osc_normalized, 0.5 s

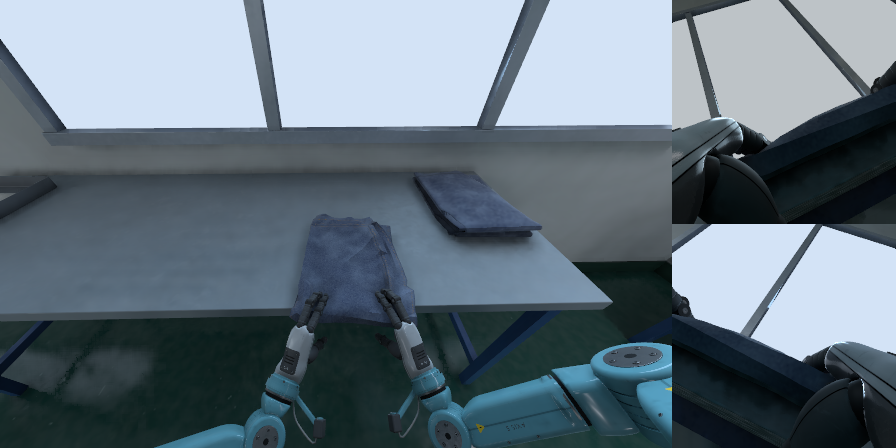R 456 -106 -27, 81 44 -40, 45 0 90, 96, tips 15 -12 123, 21 105 124, 4 107 125. L 449 31 -28, 81 -42 -41, -45 0 -89, 96, tips 15 13 123, 21 -106 124, 4 -106 126. Base. Head 0 40. Camera 188 0 489, 77 0 -64, 0 -100 0

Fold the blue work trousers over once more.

[0.038, -0.009, 0.178, 0.000, 0.000, 0.000, -0.93, 0.000, 0.027, 0.011, -0.005, -0.017, 0.008, 0.001, 0.025, -0.002, 0.063, 0.008, 0.182, 0.000, 0.000, 0.000, -0.95, -0.001, -0.032, 0.012, 0.000, 0.024, 0.007, 0.000, 0.015, -0.002, 0.000, 0.000, 0.000, 0.000, 0.000]
